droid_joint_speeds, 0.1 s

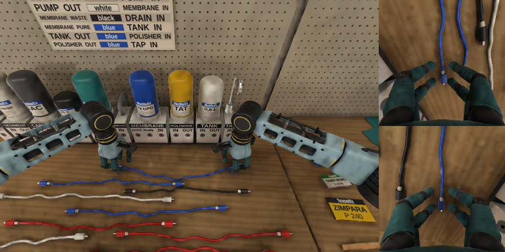R joints 65 39 -75 96 71 -90 37, 482 -153 34, 0 0 -100, 95 31 0, 26, tips 19 -22 131, 19 21 131, -19 21 131, -19 -21 131. L joints 62 52 -72 98 73 -88 26, 484 243 35, 1 0 -100, -95 31 -1, 24, tips 19 20 131, 19 -20 131, -19 -19 131, -19 19 131. Torso joints 706. Base. Head 0 45. Camera 136 0 568, 71 0 -71, 0 -100 0

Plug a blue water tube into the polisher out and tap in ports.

[0.05, 0.01, 0.04, 0.02, 0.05, -0.07, 0.00, 0.64, 0.000, -0.016, 0.001, 0.000, 0.018, 0.001, 0.000, 0.016, 0.003, 0.000, -0.016, 0.003, 0.06, 0.04, 0.01, 0.06, 0.06, -0.06, 0.02, 0.65, 0.000, 0.018, 0.002, 0.000, -0.016, 0.002, 0.000, -0.019, -0.001, 0.000, 0.019, -0.001, 0.001, 0.000, 0.000, 0.00, 0.00, 0.00]
